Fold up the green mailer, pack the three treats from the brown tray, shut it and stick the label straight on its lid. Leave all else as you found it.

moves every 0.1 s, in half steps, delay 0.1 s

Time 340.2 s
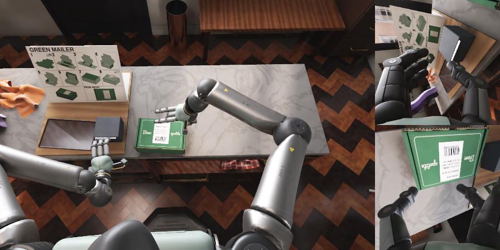C567 R492726351466594506406466502073t500453645i523603629m500544647r477603629e576646305 L415722322479542588509591459034t500527645i523475646m500475647r477475646e360643290

R579464450500500496500
R579460450501500494500
R577460449500500493500e556468454
R571462452499500495500e551458454
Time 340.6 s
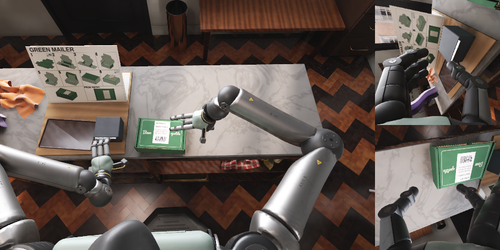C567 R512717339471595508405470502072t500454645i523603629m500544647r477603629e595640291 L415722322479543588509591459034t500527645i523475646m500475647r477475646e360643290

R541476471e527468470
R512492488e509488493
hold
R497498501
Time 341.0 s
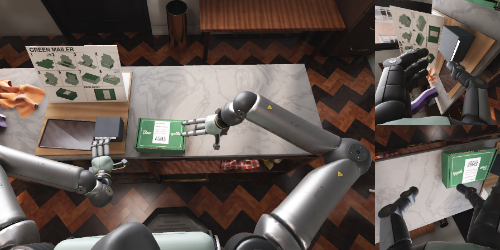C567 R520713334472596508404472502072t500454645i523603629m500544647r477603629e599636286 L415722321479542588509591459034t500527645i523475646m500475647r477475646e359643289

hold
R499498497501500498500
hold
hold
